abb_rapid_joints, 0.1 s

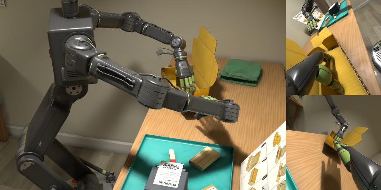R joints 79 49 -106 56 -20 73 72, 510 -263 897, -1 37 -93, -2 93 37, 28, tips 55 104 74, 26 141 100, 5 153 102, -18 145 97, -40 122 87. L joints 69 34 -86 79 104 -52 -54, 502 78 856, 1 -2 -100, -6 100 -2, 96, tips 15 11 123, 21 -102 125, 4 -104 126, -12 -105 122, -27 -102 103. Torso joints 447. Base. Camera 67 -1422 1732, 14 85 -50, 98 -17 -2
T_ROB_R: MoveAbsJ [79.2,48.7,-106.0,56.5,-19.8,73.1,71.5], vmax, fine, tool0;
T_ROB_R: g_MoveTo 28.0;
T_ROB_R: Set_thumb [55.3,104.2,74.1];
T_ROB_R: Set_index [26.4,141.2,100.0];
T_ROB_R: Set_middle [4.5,153.1,101.9];
T_ROB_R: Set_ring [-17.9,145.0,97.3];
T_ROB_R: Set_little [-39.5,121.6,87.1];
T_ROB_L: MoveAbsJ [68.9,34.2,-85.6,79.5,104.4,-52.4,-53.7], vmax, fine, tool0;
T_ROB_L: g_MoveTo 96.0;
T_ROB_L: Set_thumb [14.8,10.6,123.5];
T_ROB_L: Set_index [20.8,-102.0,125.4];
T_ROB_L: Set_middle [4.1,-104.4,125.5];
T_ROB_L: Set_ring [-12.3,-105.3,121.5];
T_ROB_L: Set_little [-27.4,-102.1,103.5];
Set_torso [447.4];
Set_base [0.0,0.0,0.0];

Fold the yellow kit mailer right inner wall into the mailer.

T_ROB_R: MoveAbsJ [79.6,49.6,-107.0,56.3,-21.7,72.5,71.7], vmax, fine, tool0;
T_ROB_R: g_MoveTo 27.9;
T_ROB_R: Set_thumb [56.0,104.0,74.2];
T_ROB_R: Set_index [26.7,143.6,96.4];
T_ROB_R: Set_middle [4.5,153.1,102.3];
T_ROB_R: Set_ring [-17.9,144.9,97.4];
T_ROB_R: Set_little [-40.0,123.6,84.3];
T_ROB_L: MoveAbsJ [68.9,33.5,-86.4,78.8,103.5,-52.6,-52.9], vmax, fine, tool0;
T_ROB_L: Set_thumb [15.0,10.2,123.1];
T_ROB_L: Set_index [20.9,-103.2,125.2];
T_ROB_L: Set_middle [2.1,-105.4,125.5];
T_ROB_L: Set_ring [-12.3,-105.3,121.8];
T_ROB_L: Set_little [-27.7,-102.6,103.0];
